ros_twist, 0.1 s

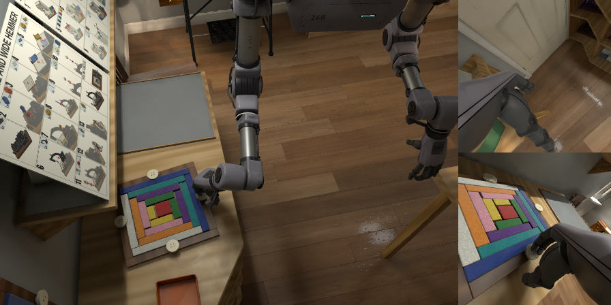R 306 -370 852, 5 7 -100, -66 -74 -9, 48, tips 15 15 125, 23 78 125, 5 78 125, -11 40 66, -27 37 59. L 223 299 915, -38 0 -92, -92 -1 38, 96, tips 15 12 123, 26 -105 124, 5 -106 125, -16 -106 122, -40 -102 103. Base. Camera 842 -285 1881, -57 -1 -82, 2 100 -3

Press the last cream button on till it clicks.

right_twist: {linear: {x: 0.002, y: 0.002, z: 0.028}, angular: {x: 0.00, y: 0.00, z: 0.00}}
right_gripper: {position: 0.049}
right_thumb: {thumb_x: 0.000, thumb_y: 0.000, thumb_z: 0.000}
right_index: {index_x: 0.000, index_y: 0.000, index_z: 0.000}
right_middle: {middle_x: 0.000, middle_y: 0.000, middle_z: 0.000}
right_ring: {ring_x: 0.000, ring_y: 0.000, ring_z: 0.000}
right_little: {little_x: 0.000, little_y: 0.000, little_z: 0.000}
left_twist: {linear: {x: 0.000, y: 0.000, z: 0.000}, angular: {x: 0.00, y: 0.00, z: 0.00}}
left_gripper: {position: 0.096}
left_thumb: {thumb_x: 0.000, thumb_y: 0.000, thumb_z: 0.000}
left_index: {index_x: 0.000, index_y: 0.000, index_z: 0.000}
left_middle: {middle_x: 0.000, middle_y: 0.000, middle_z: 0.000}
left_ring: {ring_x: 0.000, ring_y: 0.000, ring_z: 0.000}
left_little: {little_x: 0.000, little_y: 0.000, little_z: 0.000}
cmd_vel: {linear: {x: 0.000, y: 0.000}, angular: {z: 0.00}}
